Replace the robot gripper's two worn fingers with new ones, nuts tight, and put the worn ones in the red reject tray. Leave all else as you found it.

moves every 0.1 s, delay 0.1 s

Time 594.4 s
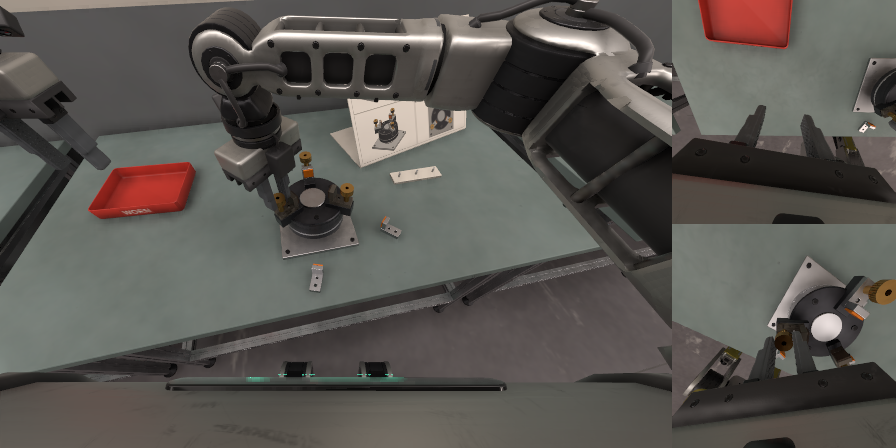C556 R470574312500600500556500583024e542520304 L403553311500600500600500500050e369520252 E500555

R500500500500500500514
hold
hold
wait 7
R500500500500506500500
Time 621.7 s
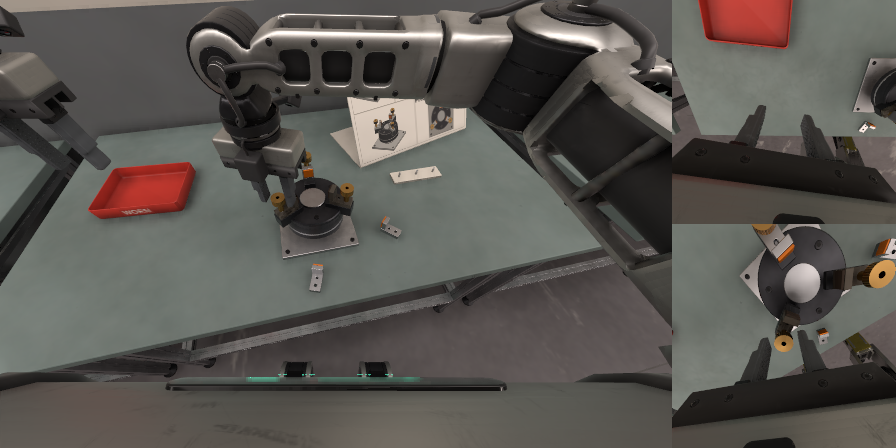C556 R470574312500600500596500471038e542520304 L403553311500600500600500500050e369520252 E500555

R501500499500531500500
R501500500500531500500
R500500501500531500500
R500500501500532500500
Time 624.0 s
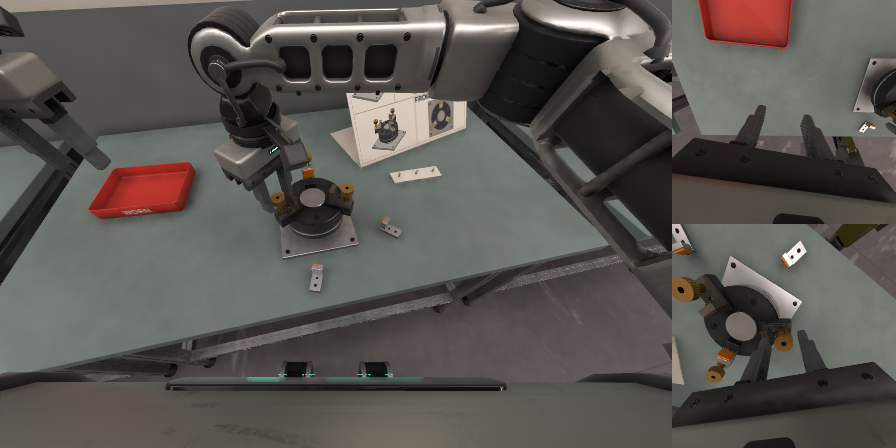C556 R470574312500600499444500417038e542517304 L403553311500600500600500500050e369520252 E500555

hold
R500500500500500500496
hold
R500500500500500500496
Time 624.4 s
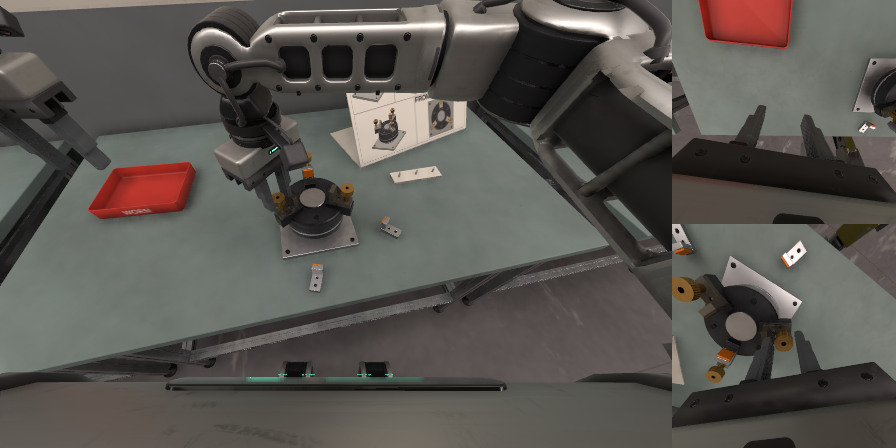C556 R470574312500600499444500417030e542517304 L403553311500600500600500500050e369520252 E500555

hold
R500500500500500500496
hold
R499500500500500500496
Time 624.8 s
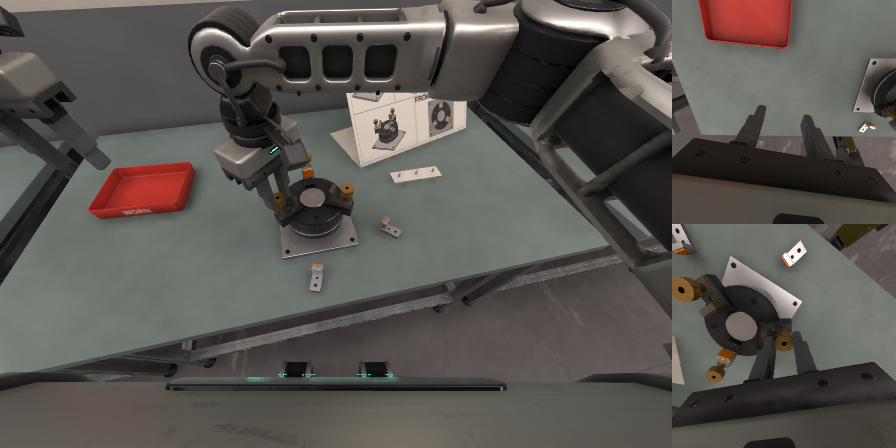C556 R470574312500600499444500417024e542517304 L403553311500600500600500500050e369520252 E500555

hold
R500500500500500500496
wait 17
R499500500500494500500
R500500500500478500500
R500500500500465501500
R500500500500460500500
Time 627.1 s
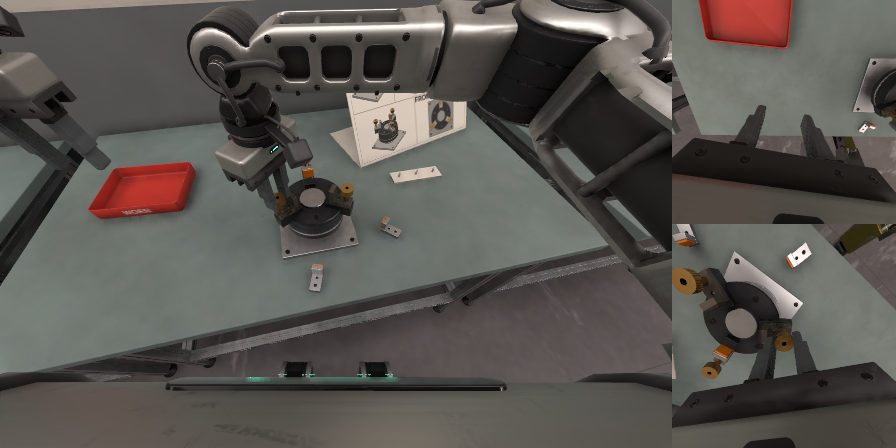C556 R470574312500600500462500407024e542518304 L403553311500600500600500500050e369520252 E500555

R499500500500460500500
R499500500500460500500
R500500500500460500500
R500500500500460500500
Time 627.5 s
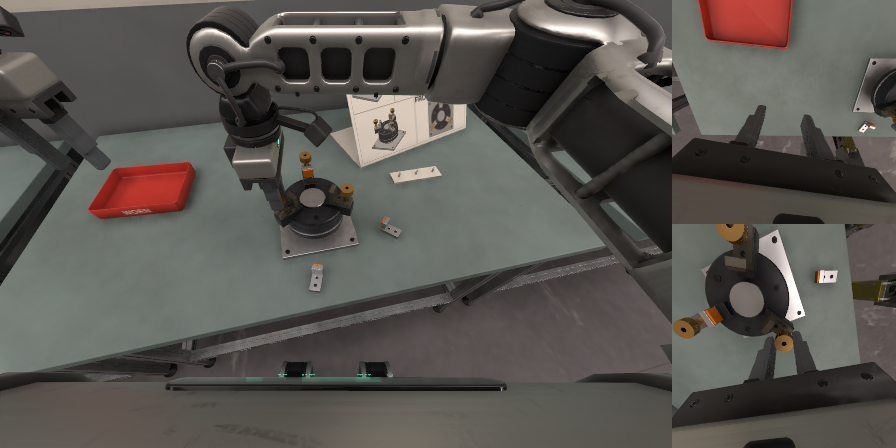C556 R470574312501600500514500401024e542518304 L403553311500600500600500500050e369520252 E500555

R500500500500460500500
R500500500500460500500
R500500500500460500500
R500500500499459500500
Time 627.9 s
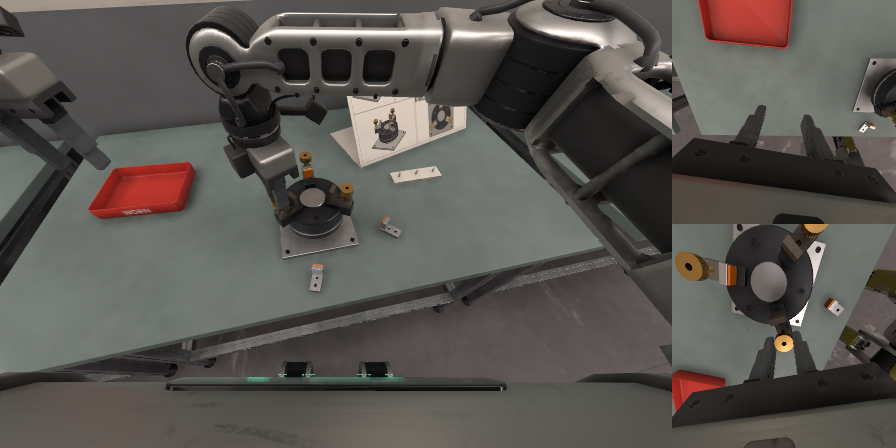C556 R471574312501600500567500426024e542519304 L403553311500600500600500500050e369520252 E500555

R500500500499459500500
R500500500500460500500
R500500500500460500500
R500500500500460500500
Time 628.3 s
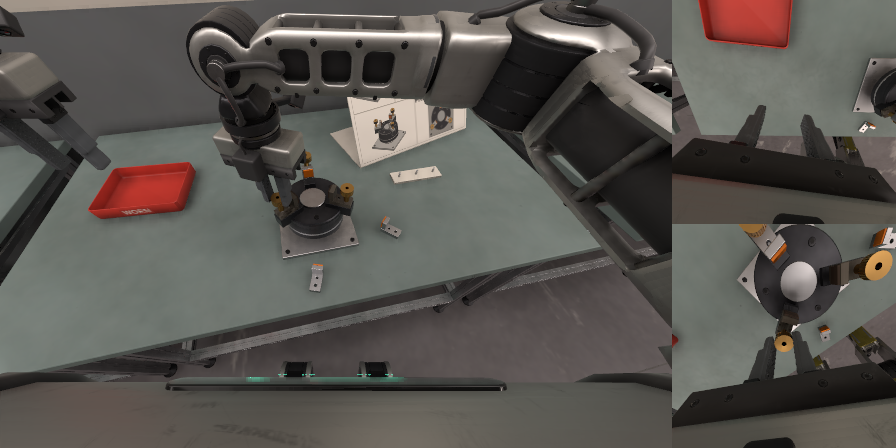C556 R471574312500600500597500477024e542520304 L403553311500600500600500500050e369520252 E500555

R500500500500460500500
R500500500500460500500
R500500500500460500500
R500500500500460500500
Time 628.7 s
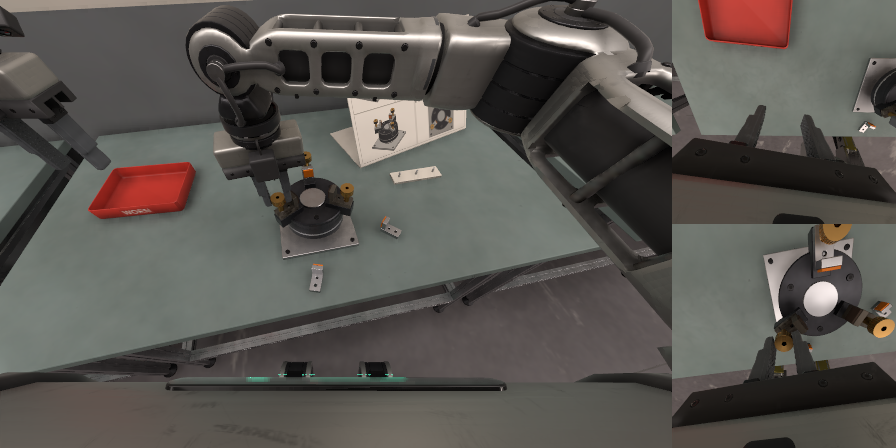C556 R470574312500600500594500535024e542520304 L403553311500600500600500500050e369520252 E500555

R500500500500460500500
R500500500500466501500
R500500500500481500500
R500500500500494500500
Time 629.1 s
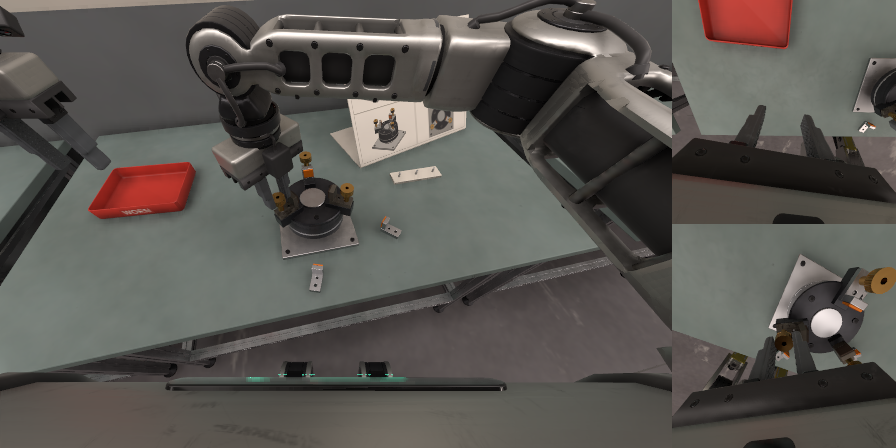C556 R470574312500600500560500580024e542521304 L403553311500600500600500500050e369520252 E500555

hold
hold
hold
hold
R500499500
hold
hold
R500498500
R500500500
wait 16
R500500500500500500515
